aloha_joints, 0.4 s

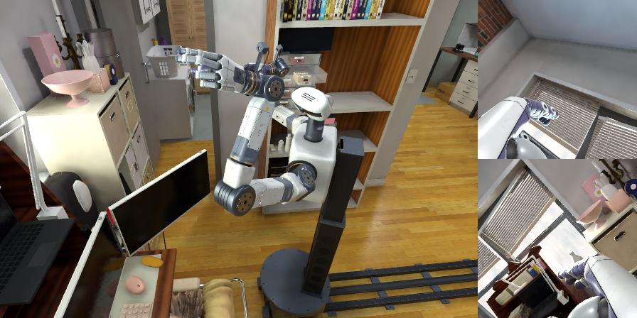R joints 86 41 -11 122 84 -77 112, 377 -111 746, 4 100 -8, 99 -3 12, 96, tips 15 -12 123, 21 106 124, 4 106 125, -13 107 122, -28 104 102. L joints 124 53 -36 103 12 -98 79, 362 451 943, 98 21 6, 21 -81 -54, 96, tips 15 12 123, 24 -105 124, 6 -106 125, -10 -40 66, -22 -39 59. Torso joints 731. Base. Camera 48 1023 1118, 26 -77 -58, -95 -31 0
[2.168, 0.926, -0.636, 1.800, 0.207, -1.718, 1.387, 1.00, 0.015, 0.012, 0.123, 0.024, -0.105, 0.124, 0.006, -0.106, 0.125, -0.010, -0.040, 0.066, -0.022, -0.039, 0.059, 1.508, 0.710, -0.194, 2.133, 1.469, -1.351, 1.947, 1.00, 0.015, -0.012, 0.123, 0.021, 0.106, 0.124, 0.004, 0.106, 0.125, -0.013, 0.107, 0.122, -0.028, 0.104, 0.102, 0.731, 0.000, 0.000, 0.000]

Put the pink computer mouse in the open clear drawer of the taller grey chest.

[2.232, 1.125, -1.008, 1.771, 0.644, -1.750, 1.453, 1.00, 0.015, 0.012, 0.123, 0.024, -0.105, 0.124, 0.005, -0.106, 0.125, -0.010, -0.040, 0.066, -0.021, -0.039, 0.060, 1.511, 0.709, -0.195, 2.132, 1.468, -1.352, 1.948, 1.00, 0.015, -0.012, 0.123, 0.021, 0.106, 0.124, 0.004, 0.106, 0.125, -0.013, 0.107, 0.122, -0.028, 0.104, 0.102, 0.730, 0.000, 0.000, 0.000]
